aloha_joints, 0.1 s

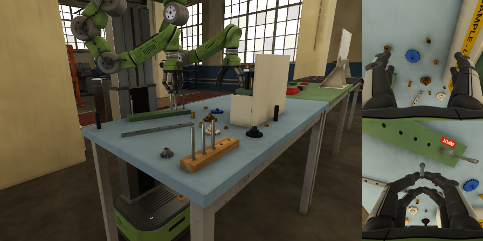R joints -45 -47 67 99 104 165 60, 264 -19 999, 1 -1 -100, 0 100 -1, 4, tips 18 -11 146, 18 9 147, -18 5 145, -18 -5 145. L joints 11 -35 76 75 110 159 -81, 406 260 1009, 0 0 -100, 100 0 0, 126, tips 18 74 147, 18 -74 147, -18 -74 147, -18 74 147. Torso joints 810. Base. Camera 965 -683 1118, -68 68 -27, 72 70 -3
[0.192, -0.605, 1.330, 1.311, 1.928, 2.775, -1.409, 1.00, 0.018, 0.074, 0.147, 0.018, -0.074, 0.147, -0.018, -0.074, 0.147, -0.018, 0.074, 0.147, -0.787, -0.821, 1.171, 1.720, 1.819, 2.873, 1.044, 0.03, 0.018, -0.011, 0.146, 0.018, 0.009, 0.147, -0.018, 0.005, 0.145, -0.018, -0.005, 0.145, 0.810, 0.000, 0.000, 0.000]

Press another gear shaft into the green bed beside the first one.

[0.192, -0.605, 1.329, 1.312, 1.929, 2.774, -1.408, 1.00, 0.018, 0.074, 0.147, 0.018, -0.074, 0.147, -0.018, -0.074, 0.147, -0.018, 0.074, 0.147, -0.922, -0.824, 1.101, 1.788, 1.821, 2.883, 1.175, 0.00, 0.018, 0.003, 0.140, 0.018, -0.011, 0.137, -0.018, -0.012, 0.136, -0.018, 0.011, 0.136, 0.810, 0.000, 0.000, 0.000]
